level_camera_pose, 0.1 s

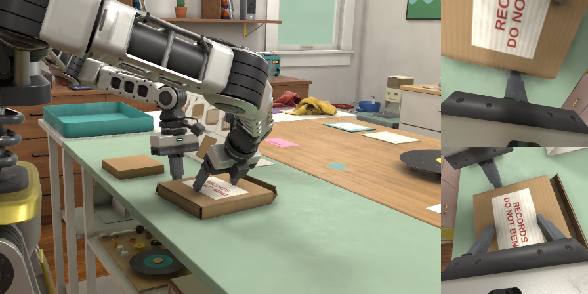R -2 356 1140, -36 76 54, 83 0 55, 90. L -98 386 1233, 8 99 -11, -82 0 -57, 0. Base. Camera 402, 0 23 97, 100 -2 0
R499589535464576554583500555090 L476597558508599489418500443000 B500500500

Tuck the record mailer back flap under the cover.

R499592535464576554583500555090 L478591560512599491418505443000
